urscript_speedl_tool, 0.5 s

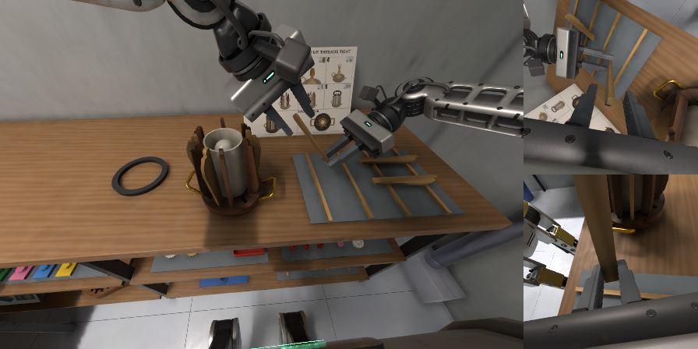R 166 297 317, -74 61 -26, -33 0 94, 20. L 62 165 279, 57 79 21, -75 61 -26, 36. Base. Head -5 48. Camera 427, 0 74 67, 100 0 0

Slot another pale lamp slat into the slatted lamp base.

speedl(in_tool([0.000, 0.000, 0.000, 0.00, 0.00, 0.00]), a=5) # right
rq_move(255) # right
speedl(in_tool([-0.001, 0.000, 0.001, 0.00, 0.00, 0.00]), a=5) # left
rq_move(255) # left
set_base([0.000, 0.000, 0.000])
set_head([0.00, 0.00])
